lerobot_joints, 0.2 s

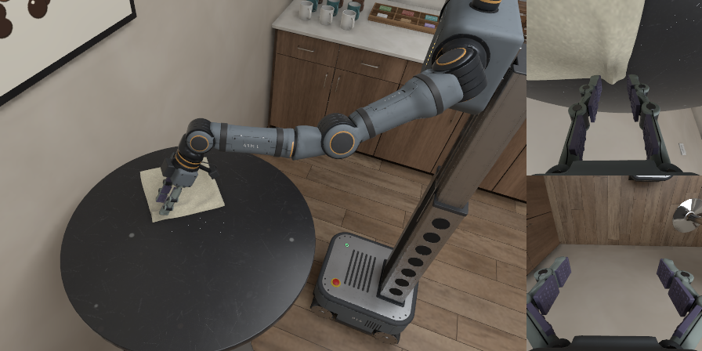R joints 4 143 113 142 -76 14, 402 -337 1417, 0 0 -100, 0 100 0, 106. L joints 51 31 40 8 -67 22, 662 590 1126, 35 35 -87, -70 72 0, 34. Torso joints 942. Camera 223 1088 1908, 22 -65 -73, -93 -38 5
{"right_j1.pos": 3.6, "right_j2.pos": 143.2, "right_j3.pos": 112.5, "right_j4.pos": 141.8, "right_j5.pos": -75.6, "right_j6.pos": 13.7, "right_grip.pos": 100, "left_j1.pos": 50.8, "left_j2.pos": 31.4, "left_j3.pos": 40.0, "left_j4.pos": 8.3, "left_j5.pos": -67.1, "left_j6.pos": 22.2, "left_grip.pos": 32, "t1.pos": 942.0}

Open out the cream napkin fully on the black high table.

{"right_j1.pos": 3.6, "right_j2.pos": 143.2, "right_j3.pos": 112.6, "right_j4.pos": 141.8, "right_j5.pos": -75.6, "right_j6.pos": 13.7, "right_grip.pos": 100, "left_j1.pos": 51.5, "left_j2.pos": 31.2, "left_j3.pos": 38.3, "left_j4.pos": 8.0, "left_j5.pos": -65.8, "left_j6.pos": 22.0, "left_grip.pos": 32, "t1.pos": 942.0}
